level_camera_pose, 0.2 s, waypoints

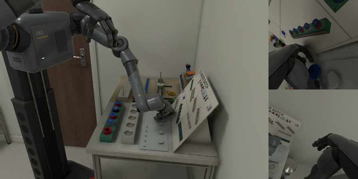R -118 157 732, 0 100 0, 89 0 -45, 96, tips 17 -13 122, 29 106 123, 6 107 125, -18 107 121. L 158 634 968, -21 87 45, -84 7 -53, 30, tips 18 -14 108, 27 -78 109, 6 -43 74, -13 -40 67. Base. Camera 645, 0 43 90, 100 0 0
R470539433500600500589500455096t500500500i500500500m500500500r500500500 L540659492479587545416507447030t500500500i500500500m500500500r500500500 B500500500

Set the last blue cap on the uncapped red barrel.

L540658492479587545416507447022t500495499i500505500
